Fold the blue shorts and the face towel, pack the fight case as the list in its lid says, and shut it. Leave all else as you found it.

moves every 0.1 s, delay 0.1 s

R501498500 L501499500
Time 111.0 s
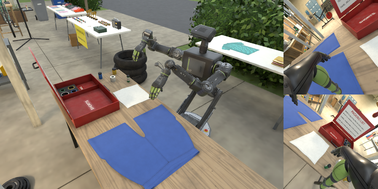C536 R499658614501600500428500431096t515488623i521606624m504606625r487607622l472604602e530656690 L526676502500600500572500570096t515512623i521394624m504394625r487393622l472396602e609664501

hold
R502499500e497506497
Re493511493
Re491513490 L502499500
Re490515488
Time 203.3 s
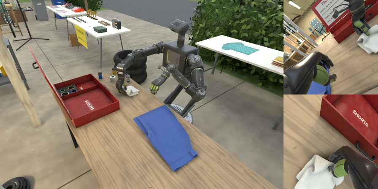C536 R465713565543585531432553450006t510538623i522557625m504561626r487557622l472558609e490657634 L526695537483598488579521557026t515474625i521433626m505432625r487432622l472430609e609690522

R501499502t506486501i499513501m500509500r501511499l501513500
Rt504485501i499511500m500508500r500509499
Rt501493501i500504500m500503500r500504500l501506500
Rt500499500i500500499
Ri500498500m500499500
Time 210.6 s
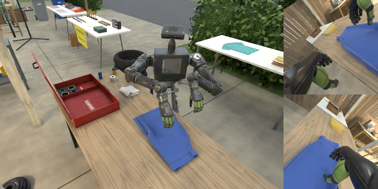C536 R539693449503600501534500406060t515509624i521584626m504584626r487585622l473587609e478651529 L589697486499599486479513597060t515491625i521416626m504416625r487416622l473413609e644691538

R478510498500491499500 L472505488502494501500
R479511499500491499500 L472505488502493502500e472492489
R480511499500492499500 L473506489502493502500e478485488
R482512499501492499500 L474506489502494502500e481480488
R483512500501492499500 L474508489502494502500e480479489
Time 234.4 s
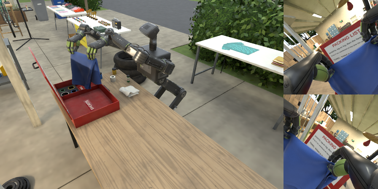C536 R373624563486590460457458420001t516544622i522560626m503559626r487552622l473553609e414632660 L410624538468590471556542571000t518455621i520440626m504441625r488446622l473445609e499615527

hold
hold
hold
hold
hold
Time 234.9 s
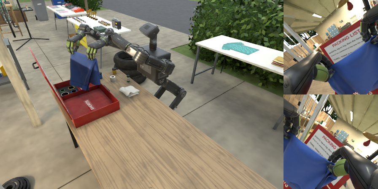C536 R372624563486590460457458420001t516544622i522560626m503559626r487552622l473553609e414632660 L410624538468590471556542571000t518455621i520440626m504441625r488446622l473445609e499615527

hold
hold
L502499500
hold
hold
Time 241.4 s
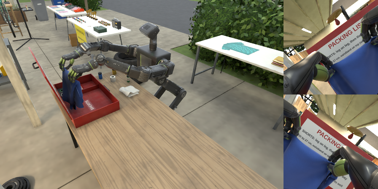C536 R362645530464584460437446444001t515544622i522559626m503559626r487552622l473553609e415638635 L388646494450584478572554543000t519455622i522440626m504441625r488447622l473445609e503639508

R499513500 L499513500500500501500
R500507501499500501500 L501507500
R501503501 L502503500
hold
hold
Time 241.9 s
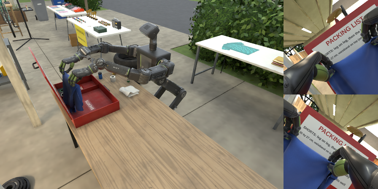C536 R361650530463583459437445445001t515544622i522559626m503560626r487552622l473553609e414640636 L388650494450584478572554543000t519455622i522440626m504441625r488447622l473445609e504642507

L501498501
hold
hold
hold
R501497501 L501497501
hold
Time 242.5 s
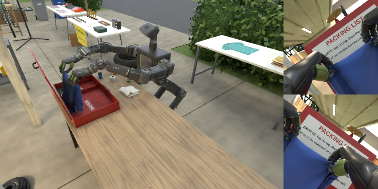C536 R361650530464584459437445445001t515544622i522559626m503560626r487552622l473553609e414640636 L387650494450584478572554543000t519455622i522440626m504441625r488447622l473445609e503642507

R502498501 L501498501
hold
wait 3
R501498501
hold
R499498499 L499498499
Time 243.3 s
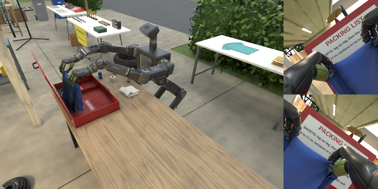C536 R361650530464584459437445445001t515544622i522559626m503560626r487552622l473553609e414640636 L387650494450584478572554543000t519455622i522440626m504441625r488447622l473445609e503642508

R495498497 L496499496
R492500494 L492499494499499501500
R490500493500500501500 L490500493
R491501494 L492501493499500501500
R494503496499501501500 L495503496499500501500
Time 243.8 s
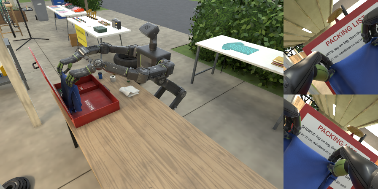C536 R357650527463583459437445445001t515544622i522559626m503560626r487552622l473553609e416641631 L383650491450583477571555543000t519455622i522440626m504441625r488447622l473445609e499642511

R499508499e500504496 L499508499
R503513501e499505503 L503514501
R505515503 L505516502
R505516504 L505515503
R506515504 L506516504
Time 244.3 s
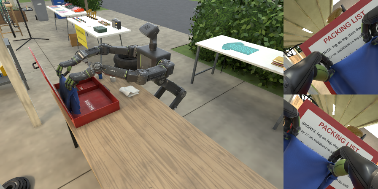C536 R356657527462583459437444446001t515544622i522559626m503560626r487552622l473553609e415644633 L383657491449583477571556543000t519455622i522440626m504441625r488447622l473445609e500647509

R507515505 L507516505
R507515506 L508515504e505506494
R508514505 L508514505
R509513506 L509512506
R510511507 L510511507
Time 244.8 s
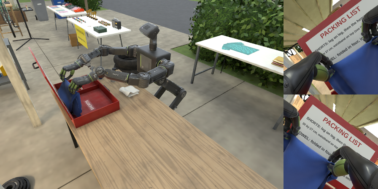C536 R360666529462583459437444446001t515544622i522559626m503560626r487552622l473553609e413649638 L386666493449583477571556543000t519455622i522440626m504441625r488447622l473445609e504651505

R511508509 L512509508
R513507510 L514507509
R514504510 L514505510
R515503510e498500511 L514504510
R515503510 L515503510
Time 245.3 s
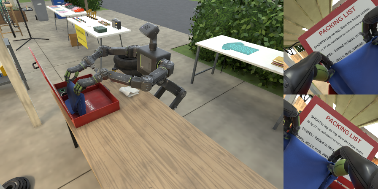C536 R365670534462583458437444446001t515544622i522559626m503560626r487552622l473553609e411651643 L391670497449583477571556543000t519455622i522440626m504441625r488447622l473445609e508654502

R515502510 L515502510
R514502510 L515503510
R515502510 L514503510
R515503511 L514503510
R514504510 L514503510e507499496
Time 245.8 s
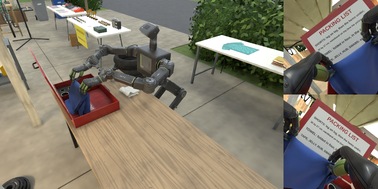C536 R374672539462583459437444446001t515544622i522559626m503560626r487552622l473553609e410653651 L400673503449582477571556543000t519455622i522440626m504441625r488447622l473445609e514656498

R514504510501500499500 L514504510501500499500
R514504510 L515504510
R514504510e500498507 L514505510
R514505509e500499507 L514506509500500499500
R513506509501499499500 L513507509
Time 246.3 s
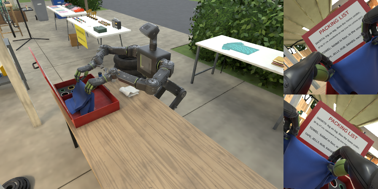C536 R381675545463584459437445445001t515544622i522559626m503560626r487552622l473553609e410653656 L407676508449583477571555544000t519455622i522440626m504441625r488447622l473445609e518657496

R513507509 L512507509501500499500
R513508509501500499500 L512509508501500498500
R512509508501500499500 L512509508
R511510508501500499500 L512510509501500499500
R511510508501500499500 L512510508501500499500
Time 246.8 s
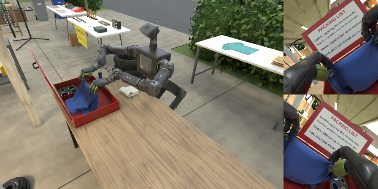C536 R387680549465585460436447444001t515544622i522559626m503559626r487552622l473553609e410656659 L413681513451584478572553544000t519455622i522440626m504441625r488447622l473445609e521660495

R511510508501500499500 L511510507501500498500
R511511507501500499500 L511511507e503501499
R511511507502500498500 L510511508501500498500
R510511507 L510511507
R510513507501500498500 L510512507501501498500
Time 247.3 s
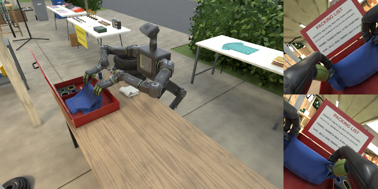C536 R392686553467587462435450443001t515544622i522559626m503559626r487552622l473553609e410658662 L419687517454586480574550545000t519455622i522440626m504441625r488447622l473445609e523662494

R509512506501500498500 L509512506501501498500
R508510506 L508511505501500498500
R507509505501500499500 L507509504
R505507503 L505507503
R504504502501500500500 L503504502
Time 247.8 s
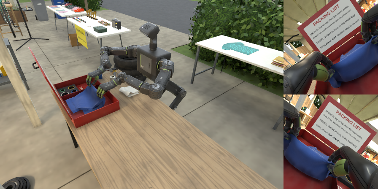C536 R396693556469588464433453442001t515544622i522559626m503559626r487552622l473553609e411661664 L423693520456588481575548545000t519455622i522440626m504441625r488447622l473445609e524665494

L502501501
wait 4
L501499500
R500499500
hold
R501499500
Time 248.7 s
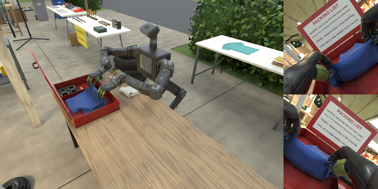C536 R397694557469588464433453442001t515544622i522559626m503559626r487552622l473553609e411661664 L423694520456588481575548545000t519455622i522440626m504441625r488447622l473445609e524665494

hold
L501499500
R502499501 L501500501501500499500
R502500502500500499500 L502501501
R503502502501501498500 L504501502501500498500
R505504503502500497500 L505503503502500497500
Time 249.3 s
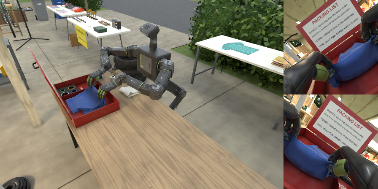C536 R397695557470589465433455442001t515544622i522559626m503559626r487552622l473553609e411661664 L424695521458589482576545546000t519455622i522440626m504441625r488447622l473445609e524665494

R506505504503500497500 L506504504502500496500
R506506505504500496500e500496499 L506506504503500496500
R506507504504500495500e500496498 L506507504503500495500
R505506503504500495500e499496500 L506507503504500494500
R504507503505500494500 L505507503504500493500e498498500
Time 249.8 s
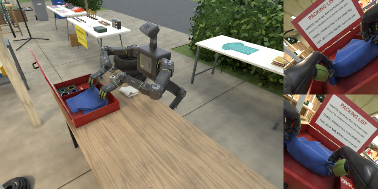C536 R400699559478593471429464439001t515544622i522559626m503559626r487552622l473553609e410660663 L427700523466593488580536548000t519455622i522440626m504441625r488447622l473445609e524665494

R503506503506500494500 L504506501504500493500e498494500
R502504502505500494500 L502504501504500493500
R502508502506500493500 L503508502505500492500
R501505502506500493500 L503505501505500492500
R502504501505500494500 L502504501504500493500
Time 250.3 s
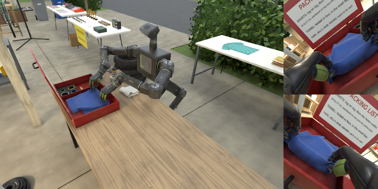C536 R402703560490598481426480436001t515544622i522559626m503559626r487552622l473553609e410658661 L428704524479598496584520551000t519455622i522440626m504441625r488447622l473445609e523663494

R502503501503500496500 L501502500503500495500
R501502501503500497500 L501501500502500497500
L501500500
hold
hold
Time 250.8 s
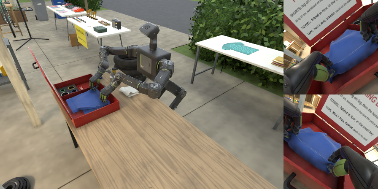C536 R402705561494599486425486435001t515544622i522559626m503559626r487552622l473553609e410658660 L429705524484599499585514551000t519455622i522440626m504441625r488447622l473445609e522663495

hold
Rt503520490i498483493m501491496r500501500l499502500 Lt500481491i498517493m500507497r500499500l499499500
Rt502506497i499493497m501497498r500506500l499507501 Lt498495497i499508496m500501498r500494500l499494500
Rt500490502i499503499m501505499r500512500l499511500 Lt497511502i499498499m500495500r500489500l498489500
Rt500484502i499507499m501507499r500511500 Lt497517502i500494499m500493500r500491499l500489500
Rt500483502i499509500m500508500r500509500l500507500 Lt497519503i500492500m500493501r500491500l500492500
R501499500t500489501i500506500m500504500l501506500 Lt498511502i500494501m500496501l501496500
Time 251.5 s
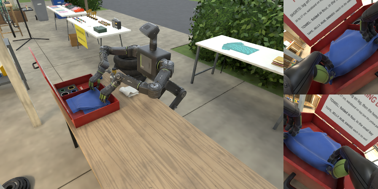C536 R402705561494599486425486435020t515530624i521565625m504565625r487564622l472564609e410658660 L429705524484599499585514551020t516470624i521435625m504435625r488437621l472433610e522663495

Rt500497500 Lt499504500i500498500m500499500
Lt500499500
Ri500499500 Li500501500
hold
Rm500500501
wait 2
R501496500 L501497500
